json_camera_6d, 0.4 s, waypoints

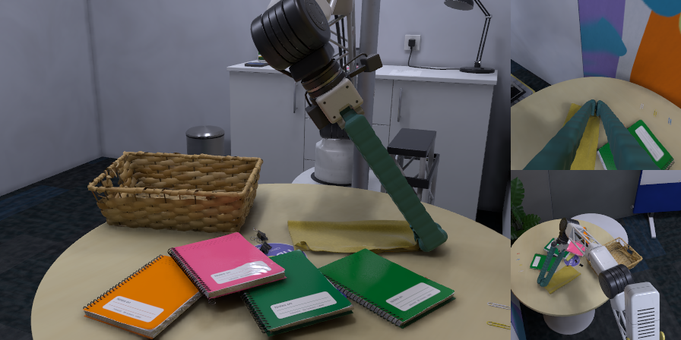R 292 105 884, 58 76 27, 4 31 -95, 1. Camera 1146, 0 -95 -31
{"arm": {"position": [0.292, 0.105, 0.884], "rotation": [0.810, -0.565, -0.156, 0.035, 0.314, -0.949], "gripper": 0.001}}

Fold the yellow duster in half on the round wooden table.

{"arm": {"position": [0.292, 0.097, 0.894], "rotation": [0.810, -0.565, -0.157, 0.035, 0.314, -0.949], "gripper": 0.000}}
